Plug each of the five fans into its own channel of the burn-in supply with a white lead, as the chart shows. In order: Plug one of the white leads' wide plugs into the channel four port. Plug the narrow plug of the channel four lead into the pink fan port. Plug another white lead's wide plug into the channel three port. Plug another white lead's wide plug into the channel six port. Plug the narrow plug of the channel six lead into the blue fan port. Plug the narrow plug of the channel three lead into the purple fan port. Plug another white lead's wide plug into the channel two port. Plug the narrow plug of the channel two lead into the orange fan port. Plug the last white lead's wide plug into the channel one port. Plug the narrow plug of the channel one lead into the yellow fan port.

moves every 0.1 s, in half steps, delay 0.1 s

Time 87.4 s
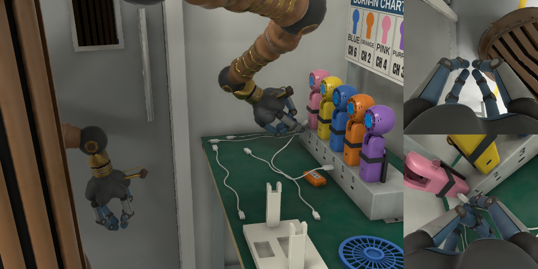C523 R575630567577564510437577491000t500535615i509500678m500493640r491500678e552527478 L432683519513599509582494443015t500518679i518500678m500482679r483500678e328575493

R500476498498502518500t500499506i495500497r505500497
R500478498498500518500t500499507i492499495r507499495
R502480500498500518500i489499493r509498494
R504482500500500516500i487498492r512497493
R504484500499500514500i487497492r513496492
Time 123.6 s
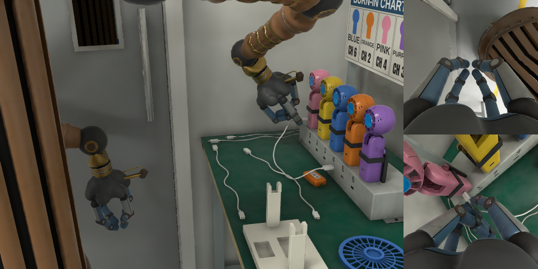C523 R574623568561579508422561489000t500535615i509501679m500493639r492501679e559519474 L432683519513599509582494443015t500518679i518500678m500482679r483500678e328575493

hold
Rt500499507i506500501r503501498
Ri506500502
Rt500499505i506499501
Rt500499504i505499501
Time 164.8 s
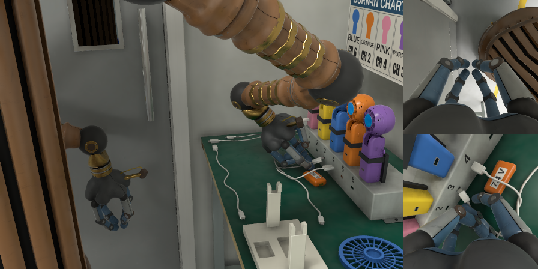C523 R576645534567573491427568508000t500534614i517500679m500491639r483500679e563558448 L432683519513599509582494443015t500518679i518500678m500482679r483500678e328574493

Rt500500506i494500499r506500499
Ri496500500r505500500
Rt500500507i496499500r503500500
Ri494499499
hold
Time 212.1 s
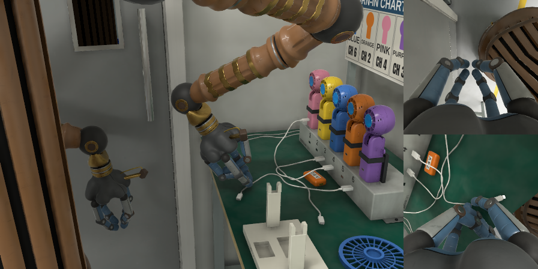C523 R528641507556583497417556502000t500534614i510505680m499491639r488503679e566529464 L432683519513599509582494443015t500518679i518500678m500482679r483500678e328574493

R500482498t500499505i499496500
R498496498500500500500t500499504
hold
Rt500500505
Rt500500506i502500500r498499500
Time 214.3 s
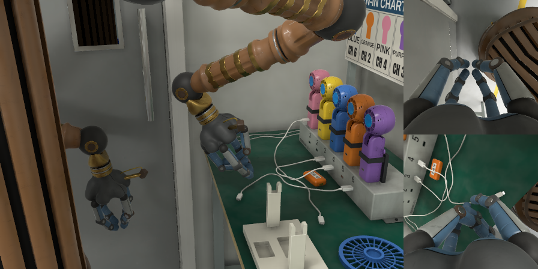C523 R528637507555583490418556515000t500534614i512500679m499492640r488500679e566529463 L432683519513599509582494443015t500518679i518500678m500482679r483500678e328574493

R498504496500558498500t500500506e486534499
R500502498500558498500t500500507e487512509
R500502498500558500500t500500507e489498513
R500502496498558500500
R500502496498558500500e498506500
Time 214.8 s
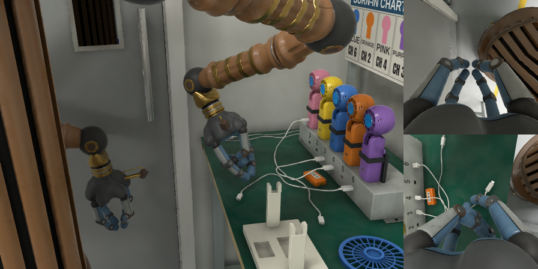C523 R527638506542582462439557555000t500534614i512500679m499491639r488500679e563535465 L432683519513599509582494443015t500518679i518500678m500482679r483500678e328574493

R501502494500558500500t500499505e502494502
R502500498500558500500t500499504
R502502496500558500500e510518479
R503504492500556500500t500500505
R503500492500556500500t500500506
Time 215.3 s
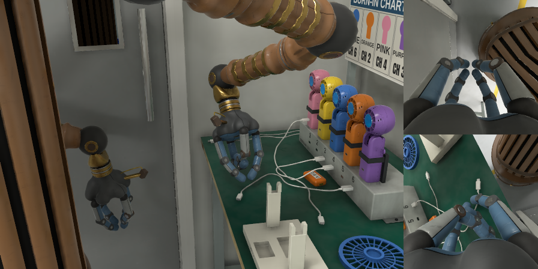C523 R526639505515582444478558579000t500534614i512500679m499491639r488500679e564538462 L432683519513599509582494443015t500518679i518500678m500482679r483500678e328575493

R501502490498558500500t500500507
R501502492500556500500t500500507e518520460
R501502492500552502500e520516460
R503502494500544502500
R501502494500536500500t500499505
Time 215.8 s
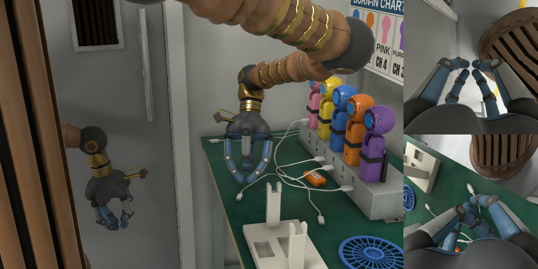C523 R526639503485581444521558578000t500534615i512500679m499492640r488500679e569544451 L432683519513599509582494443015t500518679i518500678m500482679r483500678e328574493

R499500494500524500500t500499504
hold
Rt500500505
Rt500500506
Rt500500507
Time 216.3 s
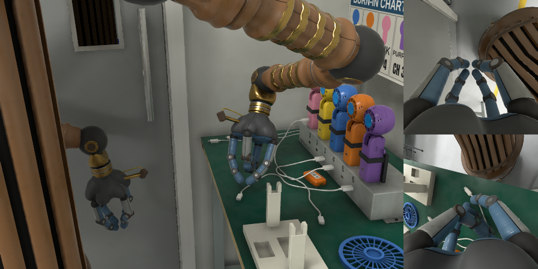C523 R526640503474581447535559573000t500534614i512500679m499491639r488500679e571546446 L432683519513599509582494443015t500518679i518500678m500482679r483500678e328574493

R498504496500496500500t500500507
R493516495500490500500
R489522493500488500500
R489520491500488500500t500499505
R491516491t500499504
R495512490502496500500
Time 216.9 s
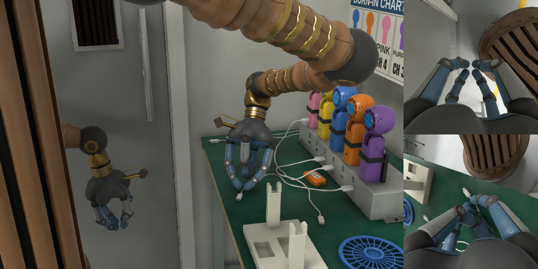C523 R524644502479581445529559575000t500534615i512500679m499492640r488500679e568548448 L432683519513599509582494443015t500518679i518500678m500482679r483500678e328574493

R497508488t500500505
R497504486t500500506
R497506486r499501501
R497508490t500500507i503502501r498502502e498500502
R497510494i505504502r496503503e496500504
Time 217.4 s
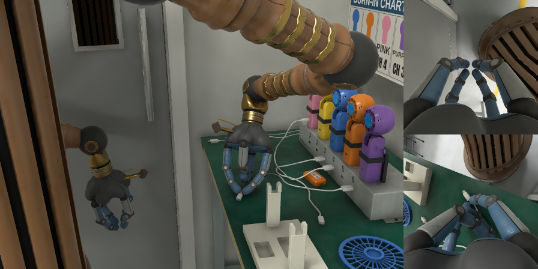C523 R523646500480581445527559576000t500534614i511499678m499491639r489499678e569549447 L432683519513599509582494443015t500518679i518500678m500482679r483500678e328574493

Ri508505503r494505504
Rt500500505i509507504r491507505
Rt500499504i510509504r489509505
hold
R497508494
R498502496
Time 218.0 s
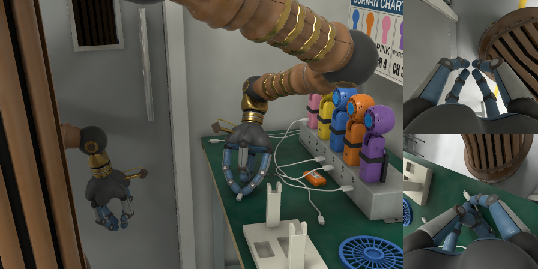C523 R523646499480581445527559576000t500534614i512500678m499491639r490499678e568549447 L432683519513599509582494443015t500518679i518500678m500482679r483500678e328574493

R497500494
Rt500501507i500499501r498499500
R497508494i497496500r498497500
R497512494t500500508i494493499r498495501
R497512494i494495499
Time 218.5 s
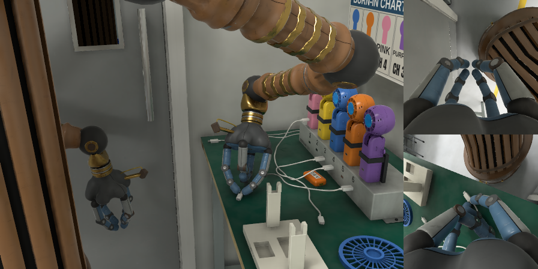C523 R523646499480581445527559576000t500535615i511498678m499492639r489498678e569549447 L432683519513599509582494443015t500518679i518500678m500482679r483500678e328574493

R499508494t500499505i498499501r496501503
Rt500499504i503505502r495506503
hold
hold
R500500496
R500496496
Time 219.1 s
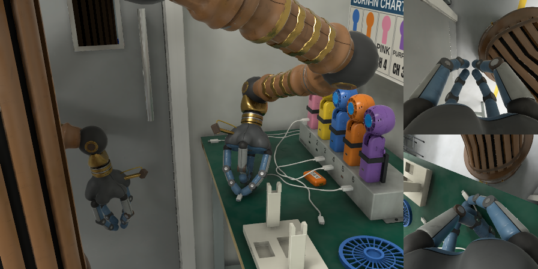C523 R523646499480581445527559576000t500534614i508496678m499491639r490496677e568549447 L432683519513599509582494443015t500518679i518500678m500482679r483500678e328574493

R501496494t500501508i506505502r497504502
R501500494i506506501r497505502
R502506496i506506501r496505502
R500510496i507506501r495506503
R500510496t500499505i507506502r493506503
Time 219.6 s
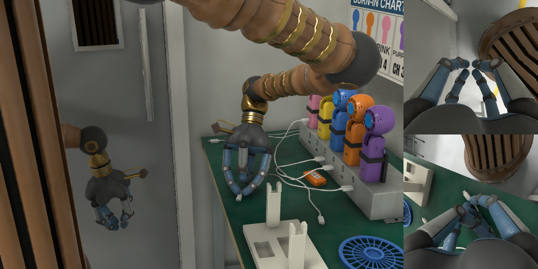C523 R523646498480581445527559576000t500535615i511500678m499492640r489499678e569549446 L432683519513599509582494443015t500518679i518500678m500482679r483500678e328574493

Rt500499504i507507503r491507504
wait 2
Rt500500506i489500495r512501493
Ri487500492r513501492
Rt500500507
Ri492502494r508502495
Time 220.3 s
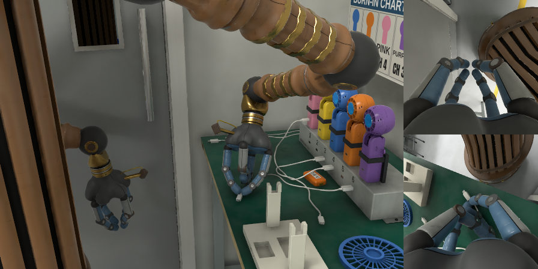C523 R523646498480581445527559576000t500534614i509498676m499492639r492498676e569549446 L432683519513599509582494443015t500518679i518500678m500482679r483500678e328574493

Ri492503495r508503495
Rt500499505
Rt500499504r507503496
Ri492503495
Rt500500505
Rt500500506
Rr506503496
Rt500500507i492504496r506503497
hold
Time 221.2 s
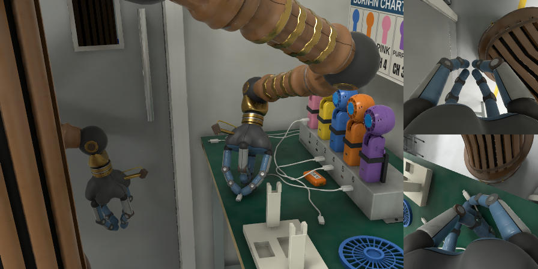C523 R523646498480581445527559576000t500534614i510498676m499491639r493498676e569549446 L432683519513599509582494443015t500518679i518500678m500482679r483500678e328574493

R498498496
R498490496t500500505i493504496
R502484500t500499504
R507480505i492500495r508500495
R507480509t500500505e503484510
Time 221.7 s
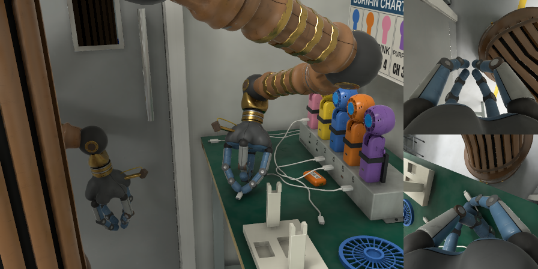C523 R523644498480581445527558576000t500534614i509502676m499492639r492501676e569549446 L432683519513599509582494443015t500518679i518500678m500482679r483500678e328574493

R507482511t500500506i491500495
R505490508
Rt500500507i491501494
Rr509500494
hold
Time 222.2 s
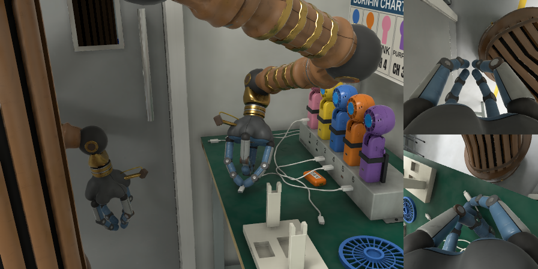C523 R525641501480581445527559576000t500534615i509502676m499491639r492501676e570546448 L432683519513599509582494443015t500518679i518500678m500482679r483500678e328574493

R500496498500498500500
R504490504500486500500
R509482509500470500500
R513474511500456500500
R515470510500448498500e487462546
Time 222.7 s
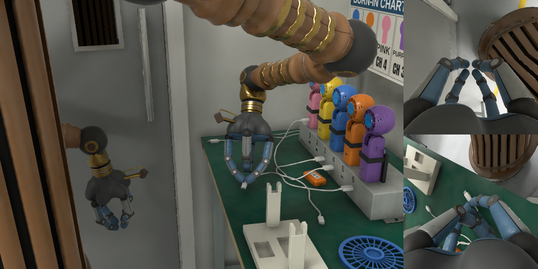C523 R527639502488581442515559580000t500534615i509502676m499492640r492502676e569544451 L432683519513599509582494443015t500518679i518500678m500482679r483500678e328574493

R517468512500446498500e489450547
R517466512500444500500e490430553
R519468512500442500500e489432547
R522470514500442500500e491450531
R524476514500444500500e494462521
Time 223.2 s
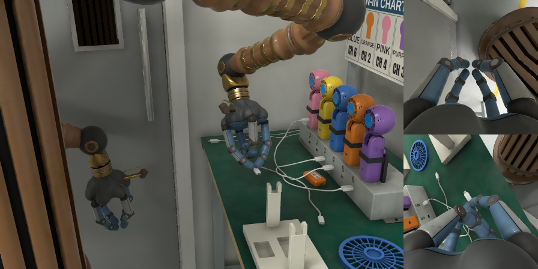C523 R533630506520581445472559576000t500534615i509502676m499492640r492502676e566529463 L432683519513599509582494443015t500518679i518500678m500482679r483500678e328574493

R526478513500444498500e496460519
R528482513500444498500e499462512
R530484515500444500500e503460508
R530484515500444500500e506456503
R530484515502442500500e512462495
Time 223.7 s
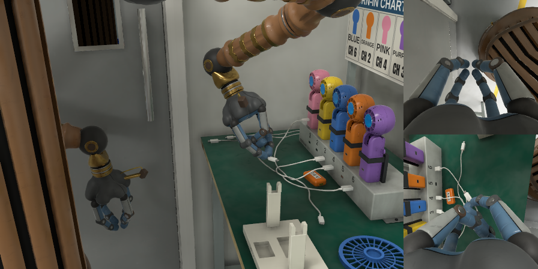C523 R541626511543581460439559553000t500534615i509502676m499492640r492502676e566518467 L432683519513599509582494443015t500518679i518500678m500482679r483500678e328574493

R532484515502442500500e520476480
R534486513500444500500e522472478
R534488513500444500500e522462478
R540486514502444500500e523456473
R556488514500452500500e528452465
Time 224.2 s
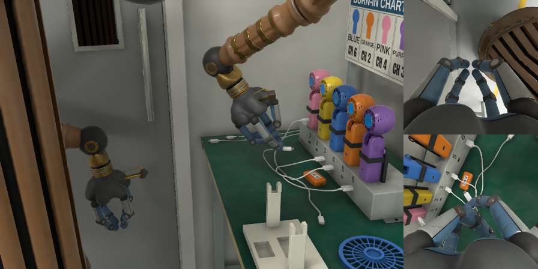C523 R551622517558581492419559509000t500534615i509502676m499492640r492502676e571508463 L432683519513599509582494443015t500518679i518500678m500482679r483500678e328574493

R570494511498462500500e528460461
R563496509500474500500
R549498509500486500500
R526500503500494500500
hold
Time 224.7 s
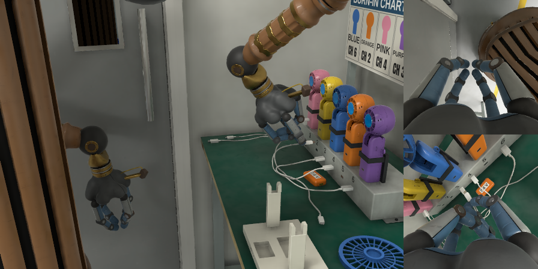C523 R567621522558581506420559486000t500535615i509502676m499492639r492502676e577499454 L432683519513599509582494443015t500518679i518500678m500482679r483500678e328574493

R500498498
hold
R504498498
R520500498500498500500
R538500502500496500500
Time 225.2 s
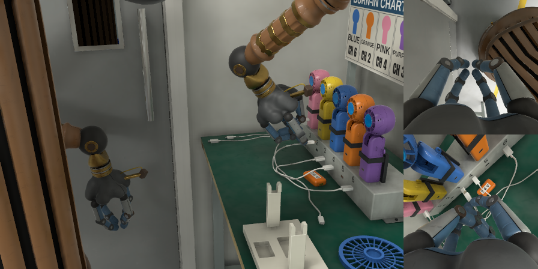C523 R567621522558581507420559486000t500534615i509502676m499492640r492502676e578499453 L432683519513599509582494443015t500518679i518500678m500482679r483500678e328574493

R540498502500496502500
R534498500
R524498501502498500500
R516498500e500494500
R508496499e498494502
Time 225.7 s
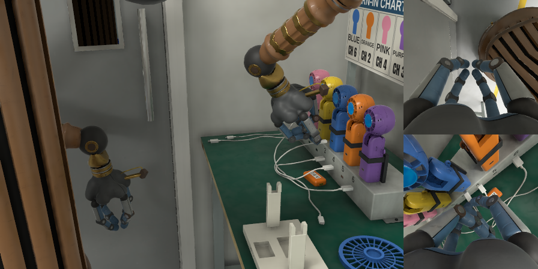C523 R577621523558581509420558484000t500535614i509502676m499492639r492502676e580498449 L432683519513599509582494443015t500518679i518500678m500482679r483500678e328574493

hold
hold
hold
hold
R502500496
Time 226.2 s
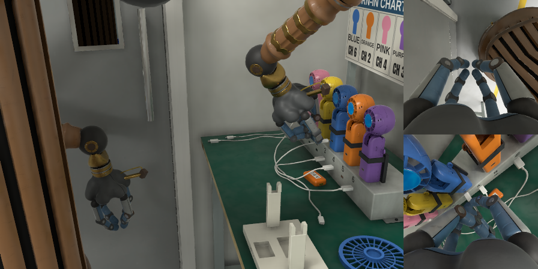C523 R578621523558581509420558484000t500534615i509502676m499492640r492502676e580497449 L432683519513599509582494443015t500518679i518500678m500482679r483500678e328575493

R504498496
R504498496
R504498498
R502500498
R502502500
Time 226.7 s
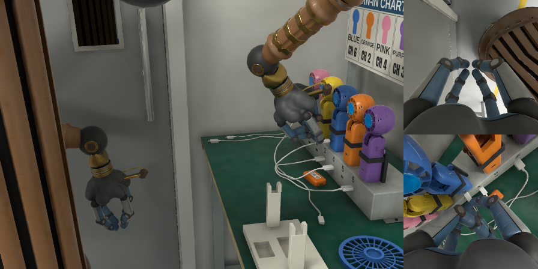C523 R579621523558581509420558484000t500534615i509502676m499492639r492502676e580497449 L432683519513599509582494443015t500518679i518500678m500482679r483500678e328575493

hold
R500502500
R500502498e502512498
R500502498e505520491
R502504500e507526487
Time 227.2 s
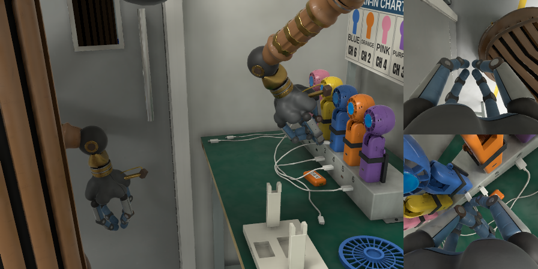C523 R579621523558581509420558484000t500534615i509502676m499492640r492502676e581498449 L432682519513599509582494443015t500518679i518500678m500482679r483500678e328574493

Re507524487
R502498498
R504496498
R504496498
R506494495
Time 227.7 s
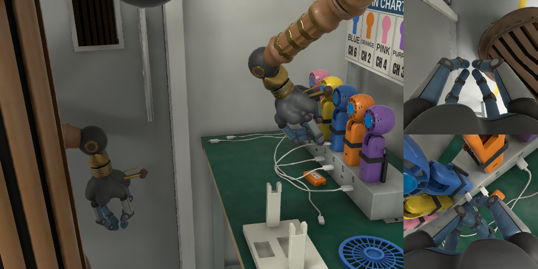C523 R580622524558581509420558484000t500534615i509503676m499492640r492502676e582502446 L432683519513599509582494443015t500518679i518500678m500482679r483500678e328575493

hold
hold
hold
R498498498
R494498497
R490500497
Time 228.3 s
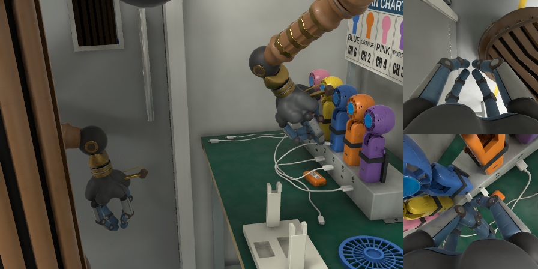C523 R580621523558581509420558484000t500534615i509503675m499492639r492502676e582501446 L432683519513599509582494443015t500518679i518500678m500482679r483500678e328575493

R487500495
R489494495
R493490495
R497492494
hold
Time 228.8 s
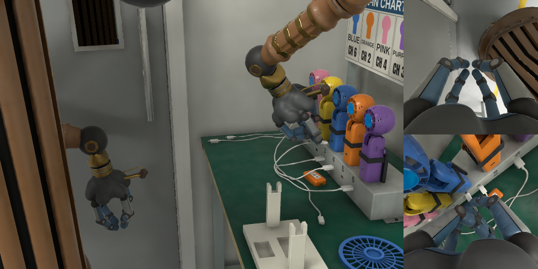C523 R578621523558581509420558484000t500534615i509503675m499492640r492502676e582501446 L432683519513599509582494443015t500518679i518500678m500482679r483500678e328575493

hold
hold
R506498499
R512496501
R510496499
R504498498
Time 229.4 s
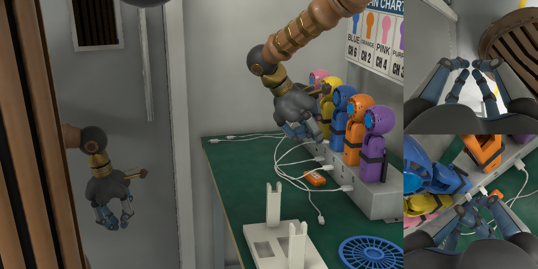C523 R579620523558581509420558484000t500534615i509503675m499492639r492502676e582501446 L432683519513599509582494443015t500518679i518500678m500482679r483500678e328575493

R500500498
R500502500
R502502500
R502502500
R502502500
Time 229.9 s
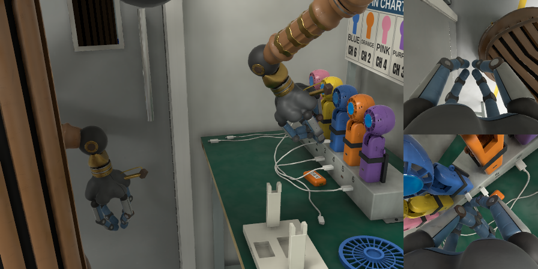C523 R580621523558581509420558484000t500534615i509503675m499492640r492502676e582501446 L432683519513599509582494443015t500518679i518500678m500482679r483500678e328575493

R502504498
R502504498
R502502500
R504498500
R506496497
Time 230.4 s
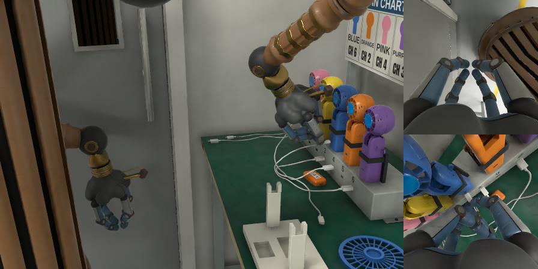C523 R580622524558581509420558484000t500534615i509504675m499492640r491502677e582502446 L432683519513599509582494443015t500518679i518500678m500482679r483500678e328575493

R506496495
R506496495
R504496498
hold
hold
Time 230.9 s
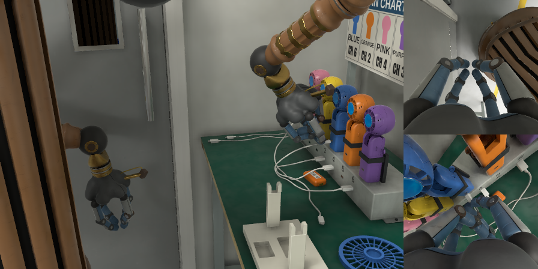C523 R581621524557581509420558484000t500534615i509505675m499492640r491503677e582502445 L432683519513599509582494443015t500518679i518500678m500482679r483500678e328575493

R504496498
R506494495
R508494495
R508496497t500499505
R510498497t500499504
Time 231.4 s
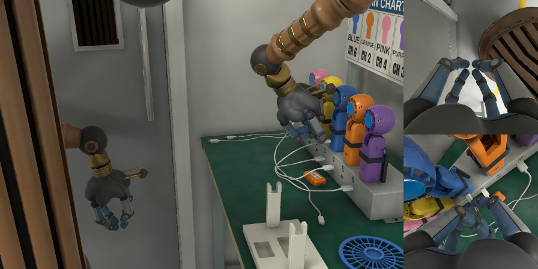C523 R581620524557581509420558484000t500534615i509505675m499492640r491504677e583501445 L432683519513599509582494443015t500518679i518500678m500482679r483500678e328575493

R512498497
R514500499t500500505
R514500499t500500506r510495494
Rr511497493
hold
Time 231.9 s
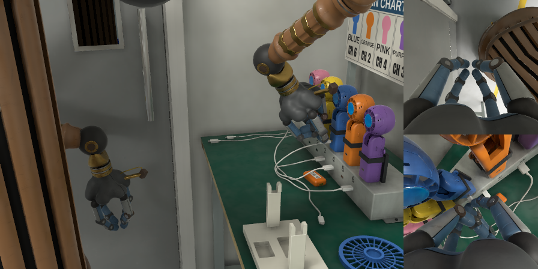C523 R583620524557581509420558484000t500534614i508505675m499491639r491503677e583501444 L432683519513599509582494443015t500518679i518500678m500482679r483500678e328575493

hold
hold
hold
hold
Rt500500505i506500501r494500501
hold
